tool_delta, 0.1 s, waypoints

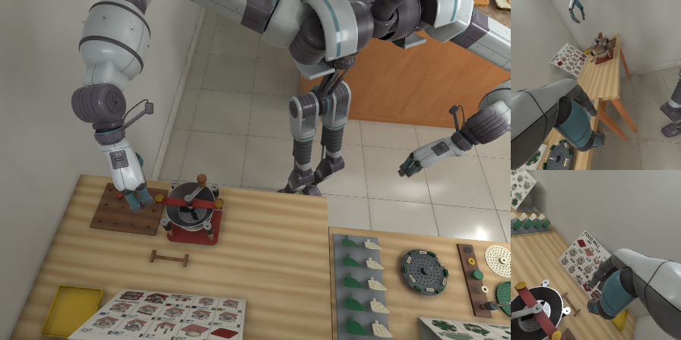R -277 736 349, 0 100 -2, 27 -2 -96, 29, tips 21 33 153, 33 82 154, 9 83 154. L 565 887 519, -3 100 1, 92 2 40, 23, tips 21 -28 153, 22 -88 154, 9 -54 93. Base. Camera 1113, 3 87 50, 100 -3 0

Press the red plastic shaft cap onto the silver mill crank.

R467469530500499521500t501500500i500500500m500500500 L500500500500500500501t500499500i500500500m500500499 B500500500
